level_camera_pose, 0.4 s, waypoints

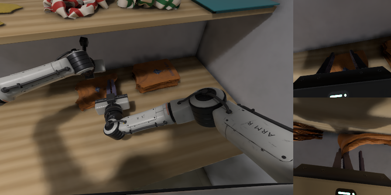R -173 431 430, -25 10 96, -97 0 -25, 6. L -270 415 501, -26 69 68, 96 8 28, 65. Base. Head -3 52. Camera 1294, 0 78 62, 100 0 0
R457608358475510596403500475006 L432604375474569568596508528065 B500500500 E500500

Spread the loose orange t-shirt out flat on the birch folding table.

R456605358474504597403500474006 L439602378469568567595515528065 B499500500 E502501
